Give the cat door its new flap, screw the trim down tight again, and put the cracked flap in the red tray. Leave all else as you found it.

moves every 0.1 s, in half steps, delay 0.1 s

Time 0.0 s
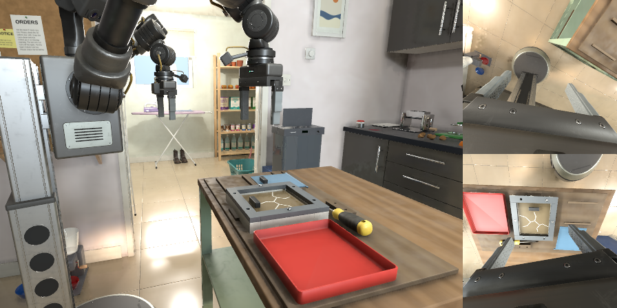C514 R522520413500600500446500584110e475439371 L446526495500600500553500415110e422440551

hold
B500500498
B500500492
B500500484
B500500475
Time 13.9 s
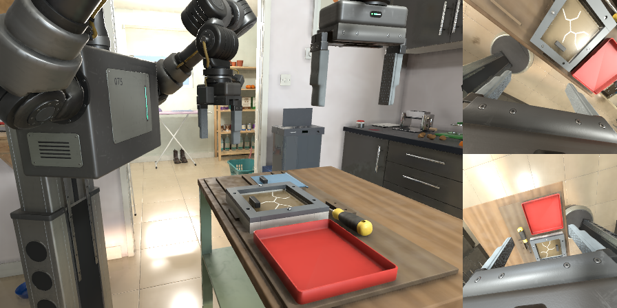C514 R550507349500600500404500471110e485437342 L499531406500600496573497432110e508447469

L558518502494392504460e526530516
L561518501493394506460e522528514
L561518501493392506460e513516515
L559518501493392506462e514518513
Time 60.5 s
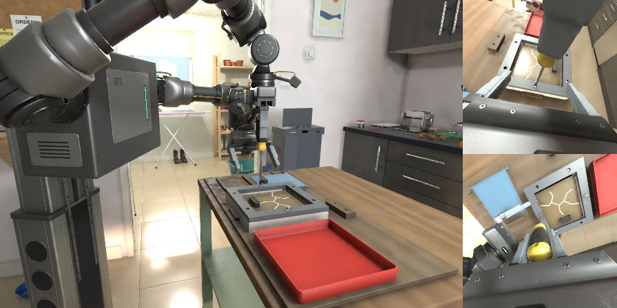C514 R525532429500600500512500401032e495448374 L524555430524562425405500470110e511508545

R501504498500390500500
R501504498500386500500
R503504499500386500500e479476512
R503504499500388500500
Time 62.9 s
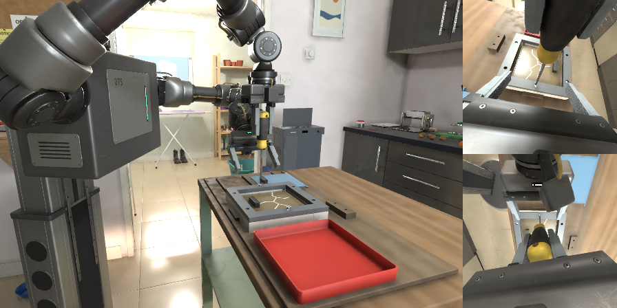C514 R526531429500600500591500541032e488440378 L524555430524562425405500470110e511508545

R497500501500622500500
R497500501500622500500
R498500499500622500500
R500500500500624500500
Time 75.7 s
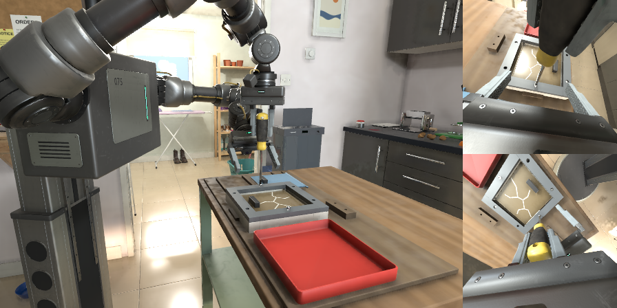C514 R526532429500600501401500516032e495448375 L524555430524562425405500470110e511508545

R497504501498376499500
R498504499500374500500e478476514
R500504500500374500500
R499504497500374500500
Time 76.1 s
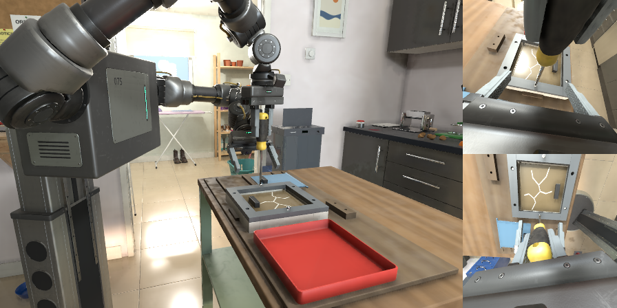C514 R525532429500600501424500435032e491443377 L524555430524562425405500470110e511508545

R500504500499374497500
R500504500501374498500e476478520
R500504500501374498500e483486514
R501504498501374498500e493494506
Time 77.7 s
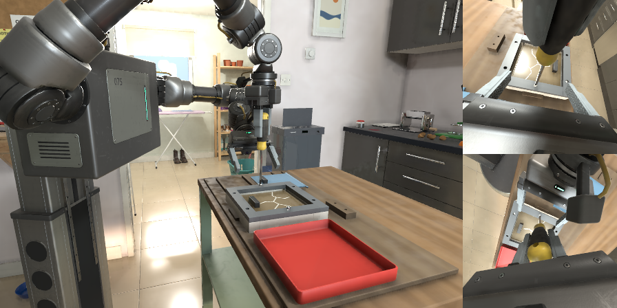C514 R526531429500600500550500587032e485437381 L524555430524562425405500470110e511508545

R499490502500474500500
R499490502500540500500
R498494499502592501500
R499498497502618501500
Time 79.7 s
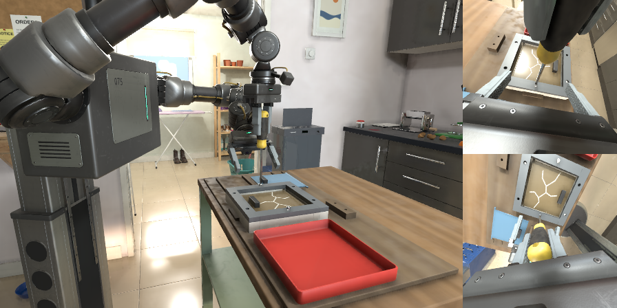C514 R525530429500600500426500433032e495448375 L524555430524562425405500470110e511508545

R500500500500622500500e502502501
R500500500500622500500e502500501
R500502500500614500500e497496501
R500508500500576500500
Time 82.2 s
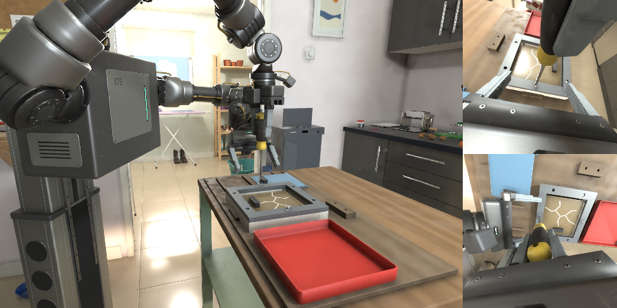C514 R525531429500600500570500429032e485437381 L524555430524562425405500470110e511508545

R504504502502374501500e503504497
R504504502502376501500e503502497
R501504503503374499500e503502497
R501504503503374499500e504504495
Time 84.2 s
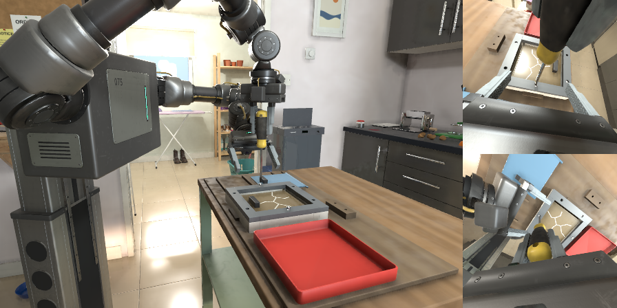C514 R525530429500600500585500447032e492444375 L524555430524562425405500470110e511508545

R497500501499624502500
R497500501500622500500e512516497
R497500501500622500500e507508499
R500500500500622500500e499498502
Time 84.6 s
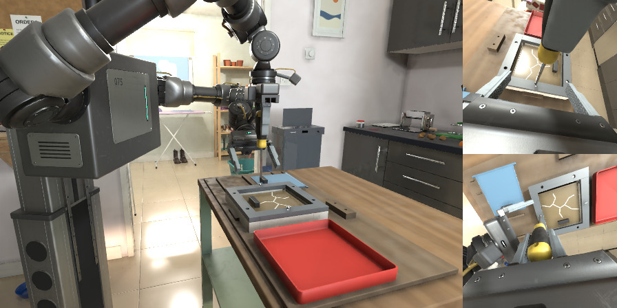C514 R525530429500600500514500401032e495448374 L524555430524562425405500470110e511508545

R500500500500624500500e501500503
R499500502500624500500e499500502
R500498500500622500500e501502503
R500498500499622502500e499500502
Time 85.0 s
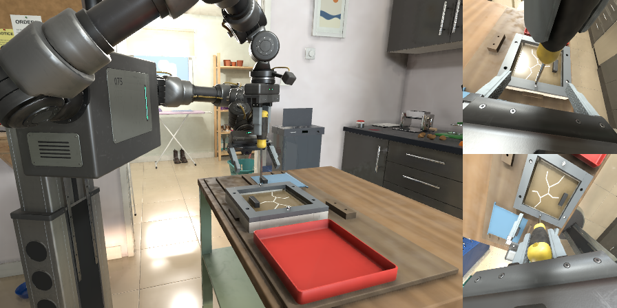C514 R525530429500600500433500426032e495448374 L524555430524562425405500470110e511508545

R500500500500624500500e498498504
R500500500500624500500e499500502
R500500500500614500500e500500500
R500506500502576501500
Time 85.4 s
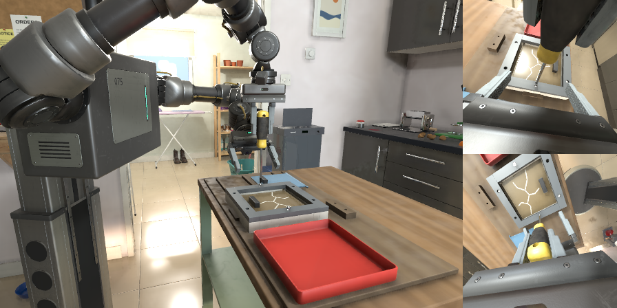C514 R526530429500600500400500503032e495448375 L524555430524562425405500470110e511508545

R500514500
hold
hold
hold
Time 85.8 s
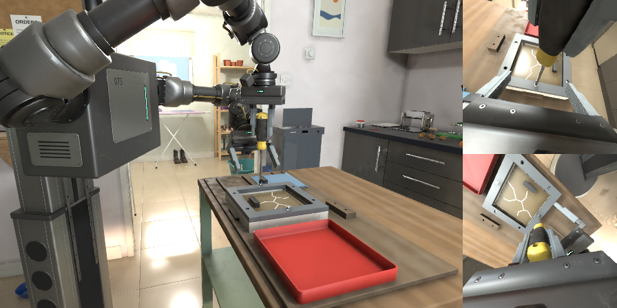C514 R526531429500600501407500536032e496449374 L524555430524562425405500470110e511508545

R500504500500452500500e490488508
R499504502500402500500
R497504501498376499500
R497504501499374497500
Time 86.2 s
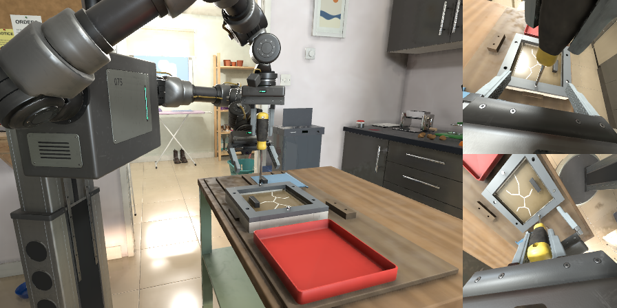C514 R526531429499600501400499506032e494447375 L524555430524562425405500470110e511508545

R500504500500374500500e480474511
R501504498500374500500
R501504498501374498500
R500504500501374498500
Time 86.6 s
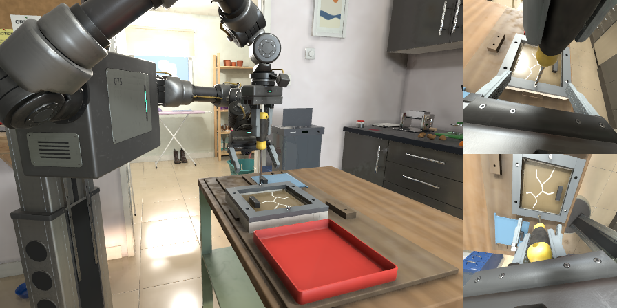C514 R525531429499600500431500427032e490442377 L524555430524562425405500470110e511508545

R502504501501374498500e474476519
R502504501501374498500
R502504501501374498500e487488509
R502504501501374498500e500498500
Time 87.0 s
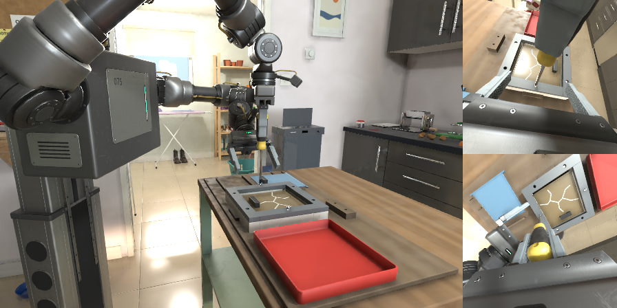C514 R525531429499600500511500401032e485438381 L524555430524562425405500470110e511508545

R503504499503374499500e505504494
R503504499503374499500e503502493
R502504501503374499500e502502496
R503504503503374499500e503502497
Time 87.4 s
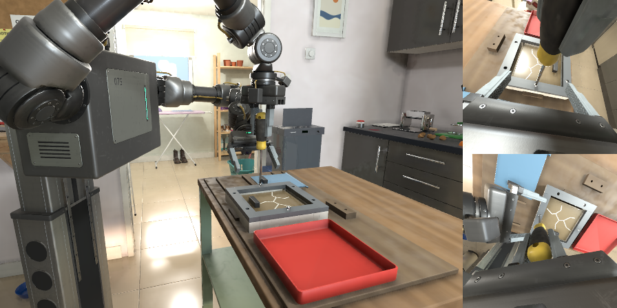C514 R525531429499600499584500446032e485437381 L524555430524562425405500470110e511508545

R503504503503374499500e503502497
R503504503503376499500e504502495
R501504503502374501500e502502495
R501504503502374501500e504504495
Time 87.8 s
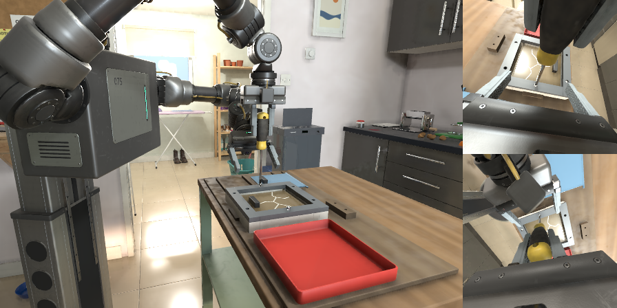C514 R526531429500600499596500528032e485437381 L524555430524562425405500470110e511508545

R501504503502374501500
R501504503502382501500
R499504502502420501500
R499504502
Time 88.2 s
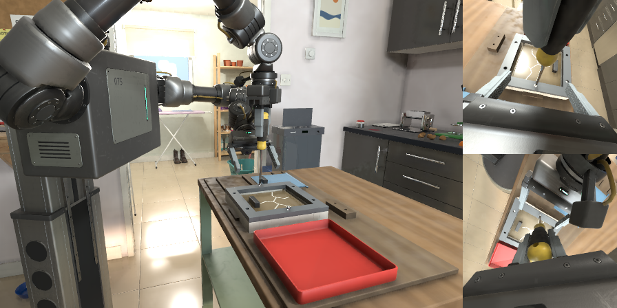C514 R526531429500600500541500591032e483436382 L524555430524562425405500470110e511508545

hold
hold
R500488500
R500472496502502501500
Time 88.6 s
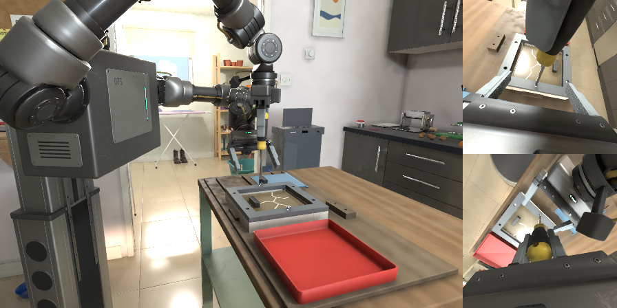C514 R526531429500600500528500596032e483435383 L524555430524562425405500470110e511508545

R500466480502516501500
R502470457500538500500
R505478421500568500500 L507500494505500502500
R510480392500596500500 L518502489515500505500
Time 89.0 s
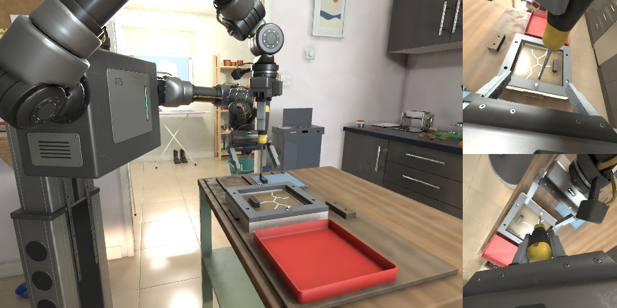C514 R526526425500600500540500592032e481433379 L524555431524562425405500470110e511508545

R512480372500612500500 L535504476531500510500
R510478366499618502500 L548504467543500513460
R509478364499620502500 L558502465552500515460
R509478365500620500500 L561502468556500517460
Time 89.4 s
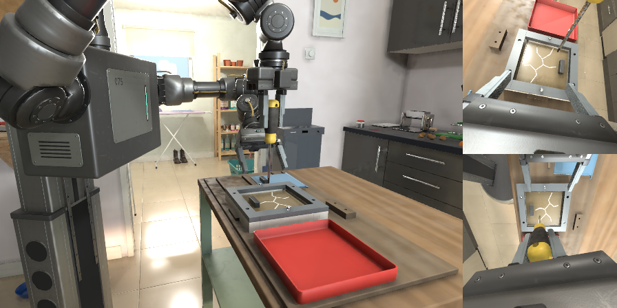C514 R528522401500600500591500541032e481431358 L531556427519575437404500471110e519498532

R508478367500622500500 L562498469558500518460e528412337
R509478370499620502500 L562498469556500517460e513424328
R510478368499620502500e484520414 L558496469554500516464e495432318
R510478368497620501500e484522420 L552498473551500514500e478442316
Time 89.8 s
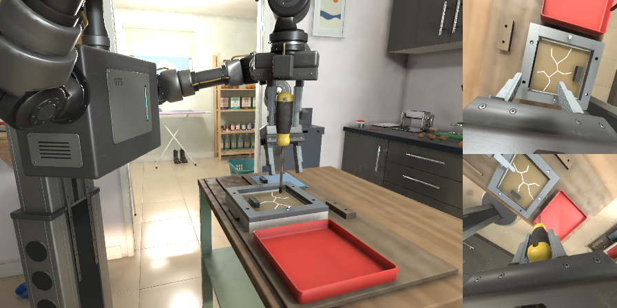C514 R530517374500600501590501457032e478433337 L544556420508595471404499471069e526481499

R510478368497620501500e476514436 L538498480538500508500e469458352
R510476368497620501500e475508449 L525496487524500504500e472476397
R510476377498614499500e480510458 L512496497e484488449
R509476388498608499500e485510465 L506498501504500500500e491490476
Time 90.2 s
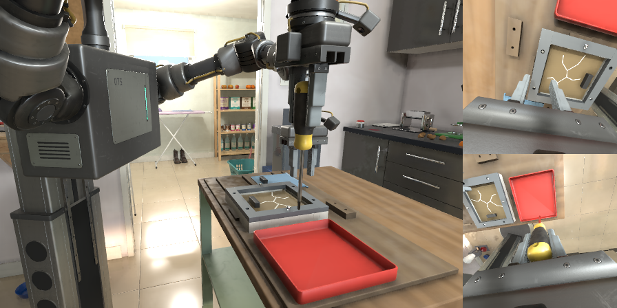C514 R532513346499600501527501404032e474436322 L552556416500600498404499471040e521472470

R507484417497580501500e490504482
R505490445497552501500e496500494
R503494473498524499500e500500500 L502500501
R502496490498510499500
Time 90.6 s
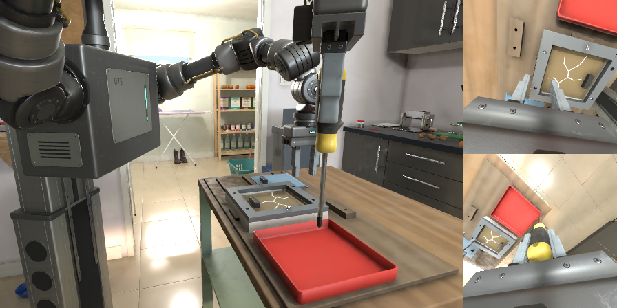C514 R534510328500600501468500405032e472438317 L552555415500600500404500471040e520471466

hold
hold
R500500500500500500500
R500500500
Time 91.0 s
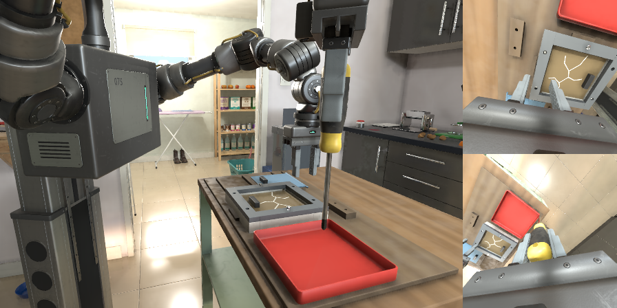C514 R534509327500600500463500407032e472438317 L553555416500600500404500471040e520471466

hold
hold
hold
hold
L497520501
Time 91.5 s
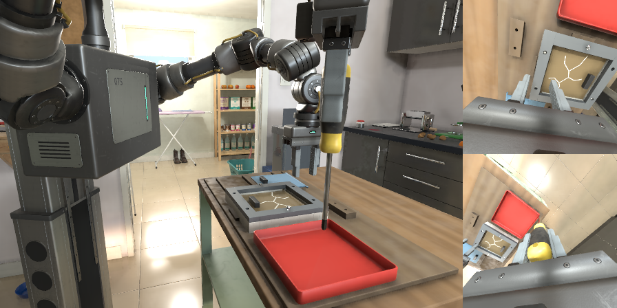C514 R534509327500600500463500407032e472438317 L553555416500600500404500471040e520471466

L497540501
L497550501
L499544502
L499540502
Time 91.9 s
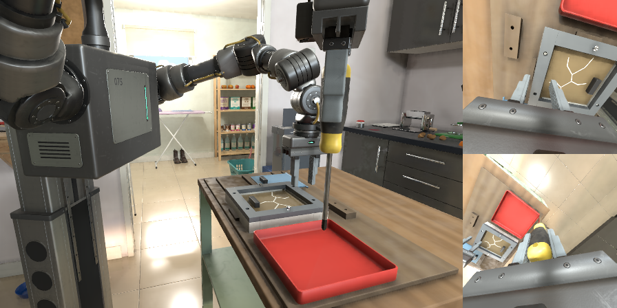C514 R534510327500600500463500407032e472438317 L552563416500600500404500471040e521475467

L500536500
L498528499
L498516499
L500508500
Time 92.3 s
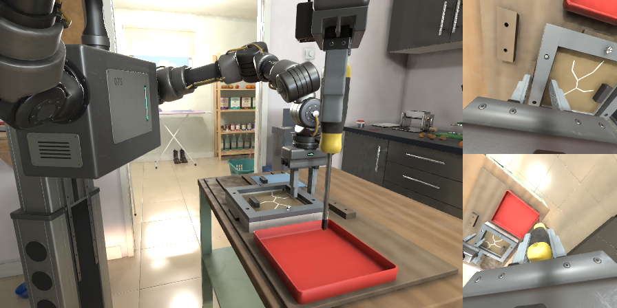C514 R534509327500600500463500407032e472438317 L552570416500600500404500471040e523480466

hold
hold
L497500501500502500460
hold
hold
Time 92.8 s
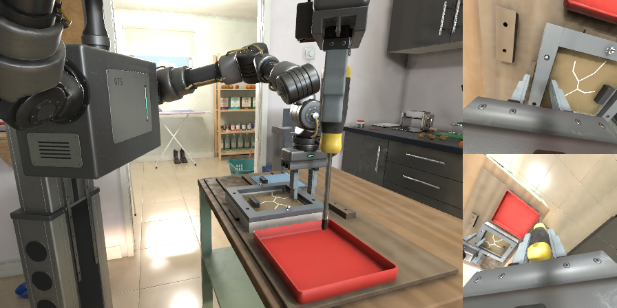C514 R534509327500600500463500407032e472438317 L552570416500600500404500471040e523481467

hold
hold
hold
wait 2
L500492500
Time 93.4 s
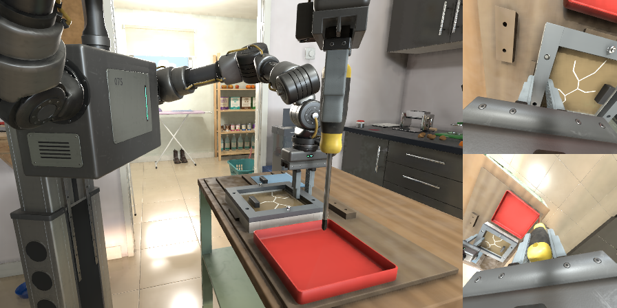C514 R534510327500600500463500407032e472438317 L552570416500600500404500471024e523481467

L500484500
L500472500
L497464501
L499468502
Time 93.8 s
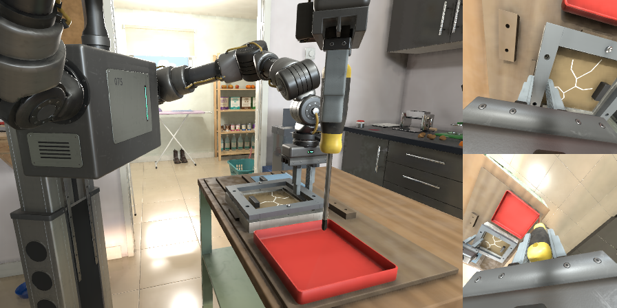C514 R534510326500600500463500407032e472438317 L552567416500600500404500471026e522479467

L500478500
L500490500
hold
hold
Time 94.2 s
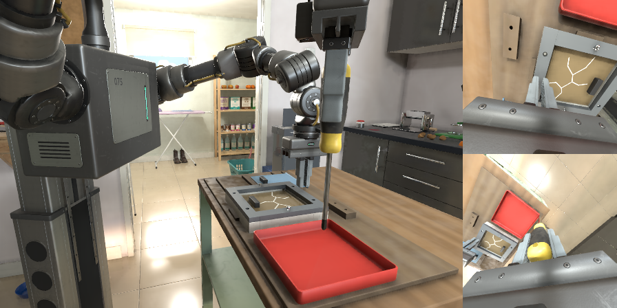C514 R534509327500600500463500407032e472438317 L552563416500600500404500471000e522476467

hold
hold
L500500500500500500540
hold
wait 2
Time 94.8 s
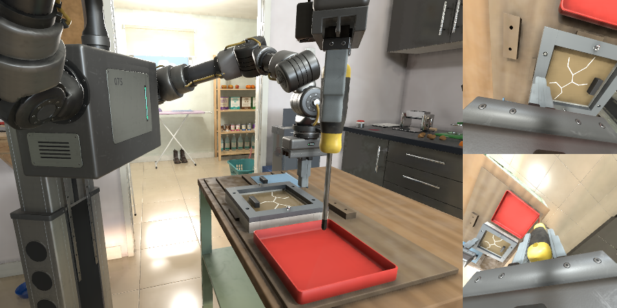C514 R534509327500600500463500407032e472438317 L552563416500600500404500471005e522476467

hold
hold
hold
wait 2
L499504502
